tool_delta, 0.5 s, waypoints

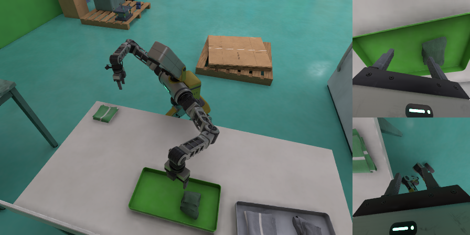R -400 915 1158, 0 100 0, 12 0 99, 55. L -1 912 426, -1 100 -3, 79 -1 -61, 87. Base. Camera 1822, 0 74 68, 100 0 0

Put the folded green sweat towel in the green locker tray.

R500500500 L517355502503513570484 B500500500
